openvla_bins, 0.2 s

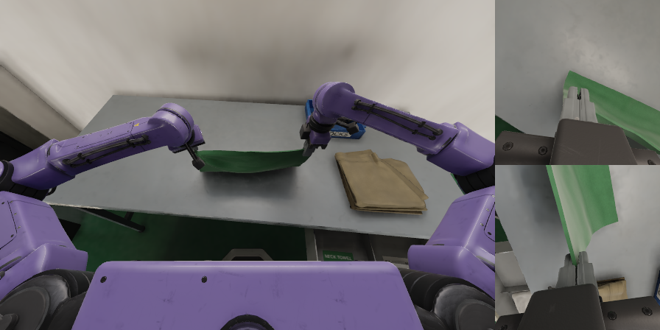R 209 -48 580, 0 54 84, 3 -84 54, 6. L -188 -64 570, -10 11 99, 93 -34 13, 3. Base. Head 0 57. Camera 1455, 0 -54 -84

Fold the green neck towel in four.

127 146 127 128 128 128 0 127 147 127 116 127 121 2 128 128 128 128 128
